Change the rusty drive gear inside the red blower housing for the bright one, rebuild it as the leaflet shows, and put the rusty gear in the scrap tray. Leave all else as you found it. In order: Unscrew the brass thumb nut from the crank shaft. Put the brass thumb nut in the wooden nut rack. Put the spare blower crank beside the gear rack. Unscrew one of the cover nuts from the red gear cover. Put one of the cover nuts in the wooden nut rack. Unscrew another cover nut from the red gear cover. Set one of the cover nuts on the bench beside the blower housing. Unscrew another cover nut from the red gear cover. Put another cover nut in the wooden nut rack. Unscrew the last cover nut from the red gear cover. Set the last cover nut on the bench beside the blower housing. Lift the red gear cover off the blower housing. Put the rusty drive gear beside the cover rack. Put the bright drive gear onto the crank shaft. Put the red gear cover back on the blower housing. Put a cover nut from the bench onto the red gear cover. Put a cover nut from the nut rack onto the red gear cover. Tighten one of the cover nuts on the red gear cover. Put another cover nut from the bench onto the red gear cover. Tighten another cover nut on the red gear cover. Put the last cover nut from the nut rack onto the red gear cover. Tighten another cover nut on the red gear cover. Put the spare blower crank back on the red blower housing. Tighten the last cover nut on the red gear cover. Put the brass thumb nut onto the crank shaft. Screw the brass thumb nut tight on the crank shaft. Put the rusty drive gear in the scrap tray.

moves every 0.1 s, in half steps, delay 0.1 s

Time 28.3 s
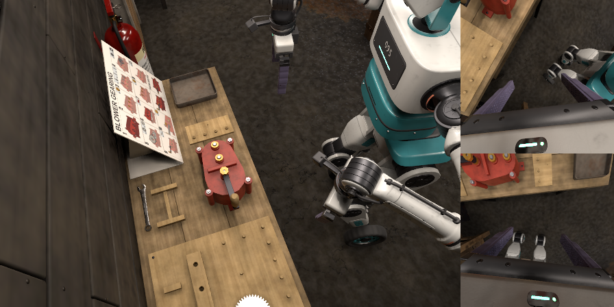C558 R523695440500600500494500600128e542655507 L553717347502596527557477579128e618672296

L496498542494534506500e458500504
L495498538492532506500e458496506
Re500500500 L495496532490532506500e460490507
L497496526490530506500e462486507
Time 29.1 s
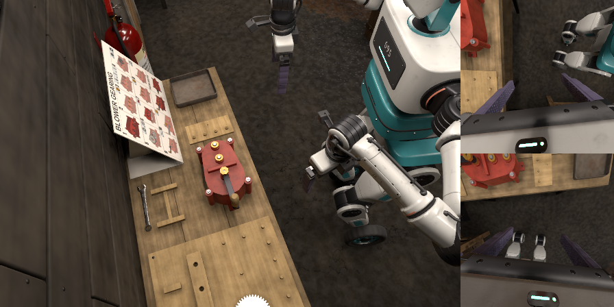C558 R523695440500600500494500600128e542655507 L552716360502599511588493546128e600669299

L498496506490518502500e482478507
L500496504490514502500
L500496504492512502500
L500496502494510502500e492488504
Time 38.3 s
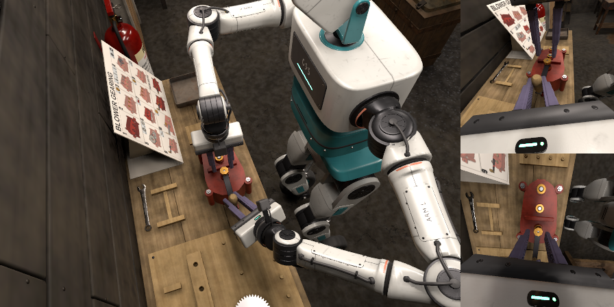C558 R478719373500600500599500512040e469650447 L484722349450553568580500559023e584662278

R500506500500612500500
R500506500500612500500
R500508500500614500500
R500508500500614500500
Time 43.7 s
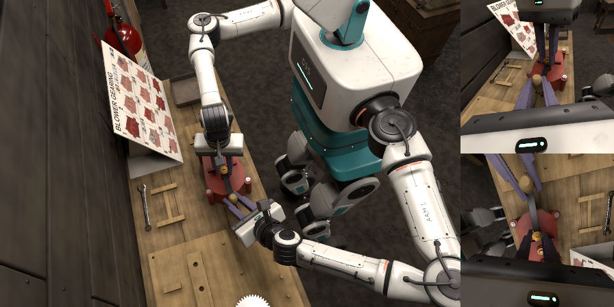C558 R479727373500600500400500505026e469656447 L484722349449553568580500559023e584662278

hold
hold
R500500500500508500500
R498500500500550500500
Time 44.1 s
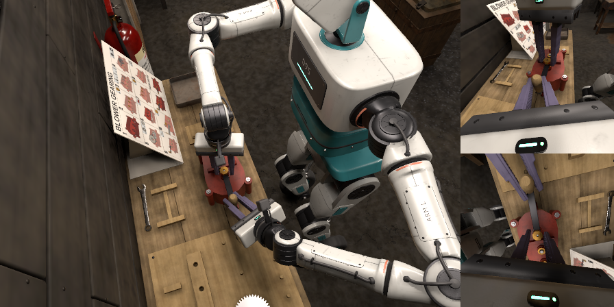C558 R479727373500600500400500505035e469656447 L484722349449553568580500560023e584662278

R500500500500594500500
R500500500500612500500
R500500500500616500500
R500500500500616500500e500494502
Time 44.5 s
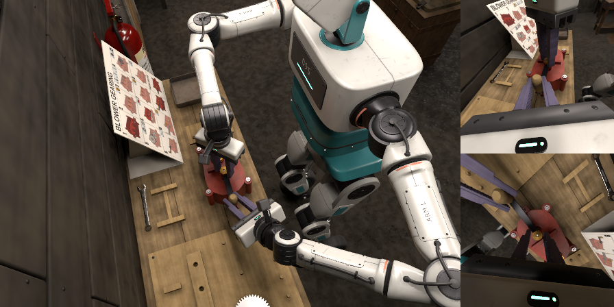C558 R479727373500600500419500559035e469656447 L484722349450553568580500560023e584662278

R502500500500616500500
R502502500498618500500
R500502500498618500500
R498500502500616500500e500492500
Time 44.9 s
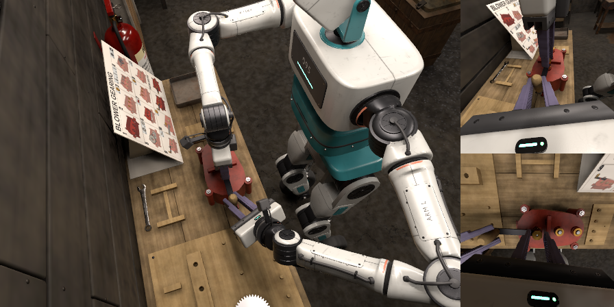C558 R479727373500600500495500600035e469655447 L484722349450553568580500559023e584661278

R500500500500616500500
R500500500500616500500
R500500500500616500500
R500498500500618500500
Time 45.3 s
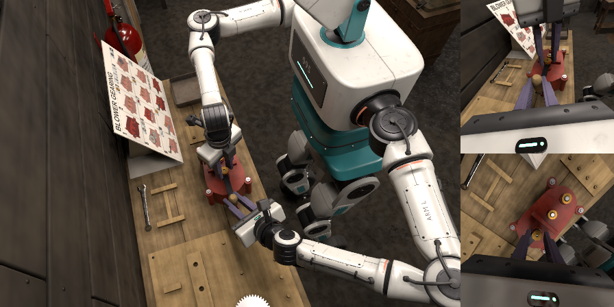C558 R479727373500600500574500567035e469654447 L484722349450553568580500559023e584661278

R500500500498618500500
R500500500498616500500e502490502
R500500500500616500500 Le504506499
R500498500500616500500
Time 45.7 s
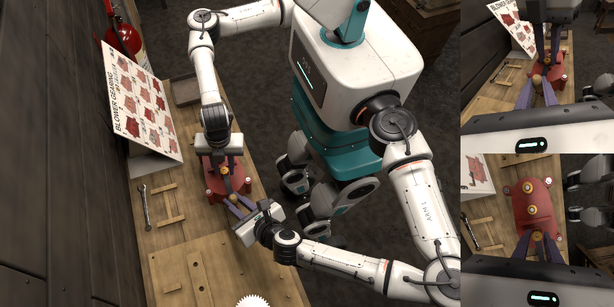C558 R479727373500600500599500485035e469652447 L484722349449553568580500560023e584662278

R500498500500616500500
R500502500500618500500
R500500498500618500500
R500500500500616500500
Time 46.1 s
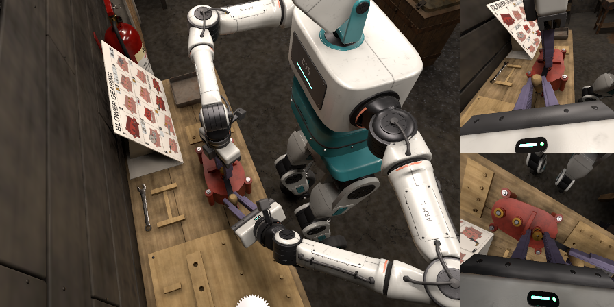C558 R479727373500600500551500414035e470650447 L484722349450553568580500559023e584662278

R500500502500616500500
R500500500500616500500
R500500500500616500500
R500500500500618500500
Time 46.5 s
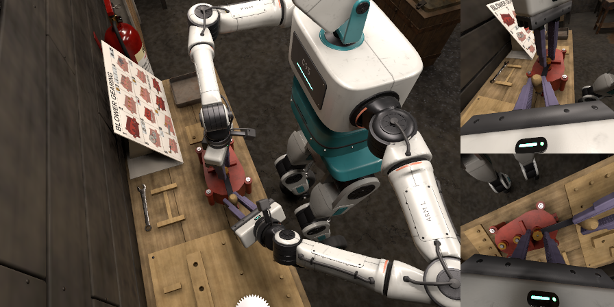C558 R479727373500600500466500406035e470649447 L484722349450553568580500559023e584662278

R500500500500610500500
R500500500500568500500
hold
hold
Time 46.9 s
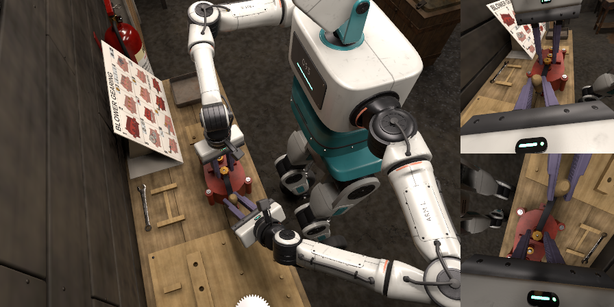C558 R479727373500600500412500453035e470647447 L484722349450553568580500559023e584662278

hold
R500500500500500500466
hold
hold
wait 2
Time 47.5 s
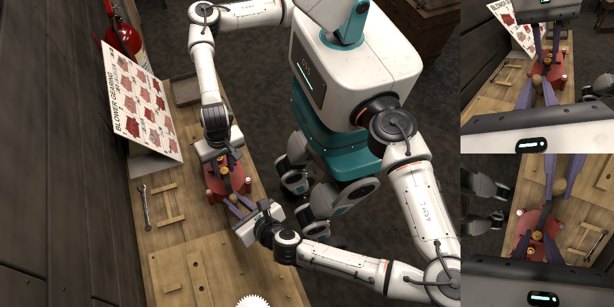C558 R478727373500600500411500454027e470647447 L484722349450553568580500559023e584662278

hold
R502498500500474500500
R502498500500426500500
R502498500500394500500
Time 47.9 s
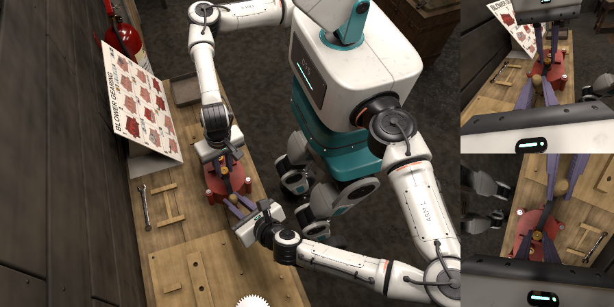C558 R479727373500600500415500448026e470647447 L484722349450553568580500559023e584662278

R502498500500384500500
R502498500500382500500
R502500500500382498500
R500500500500384500500
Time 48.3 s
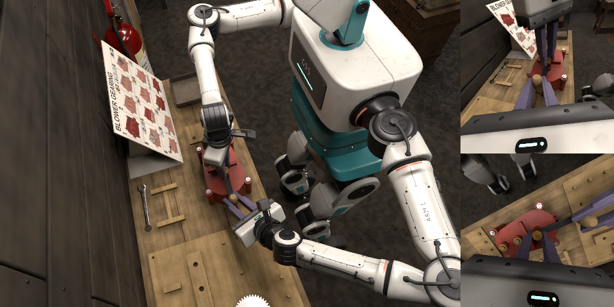C558 R479727373500600500482500402026e470649447 L484722349450553568581500559023e584662278

R502498500500384500500
R502498500500382500500
R500498500500382500500
R500500500500382500500
